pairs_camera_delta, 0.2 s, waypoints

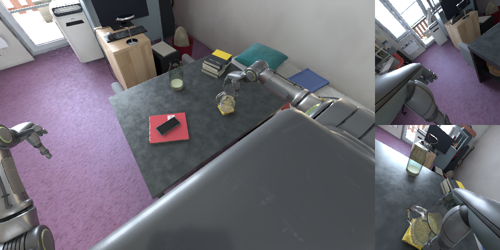R 255 -201 950, 0 57 82, -32 -78 53, 101, tips 18 -4 148, 25 114 149, 4 115 149, -15 115 145, -33 116 126. L -609 78 685, 0 57 82, 58 67 -46, 114, tips 18 13 147, 25 -124 148, 5 -124 149, -15 -125 145, -33 -123 122. Camera 1592, 0 -56 -83

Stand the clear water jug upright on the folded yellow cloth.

R: position x=+0 y=-17 z=-25 thumb thumb_x=+0 thumb_y=+0 thumb_z=+0 index index_x=+0 index_y=+0 index_z=+0 middle middle_x=+0 middle_y=+0 middle_z=+0 ring ring_x=+0 ring_y=+0 ring_z=+0 little little_x=+0 little_y=+0 little_z=+0 | L: position x=+0 y=+0 z=+0 rotation rx=+0.1 ry=+0.0 rz=+0.0
